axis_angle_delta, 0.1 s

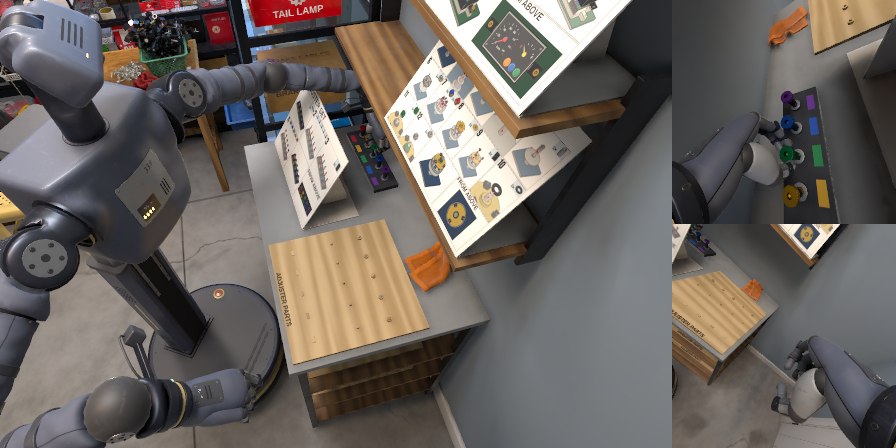R 441 -300 352, 0 0 -100, 76 65 0, 11, tips 17 28 107, 17 66 108, 6 43 74, -10 40 66, -21 39 60. L 450 651 69, -12 7 -99, -86 49 14, 20, tips 15 -30 124, 24 -65 125, 6 -65 125, -10 -43 56, -22 -41 51. Base. Camera 661 -401 1082, -19 55 -81, 95 31 -1

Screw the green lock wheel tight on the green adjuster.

right position: 0.0 0.0 0.0; gripper: 1.2; thumb: 0.0 0.0 0.0; index: 0.0 0.0 0.0; middle: 0.0 0.0 -0.1; ring: 0.0 0.0 0.0; little: 0.0 0.0 -0.1
left position: 0.1 -0.2 0.0; rotation: 0.00 0.00 -1.00 9.5; gripper: 0.5; thumb: 0.0 -0.8 -0.2; index: -0.1 0.4 -0.1; middle: 0.0 0.4 -0.1; ring: 0.0 0.0 0.0; little: 0.1 0.1 0.1
base: 0.0 0.0 0.0
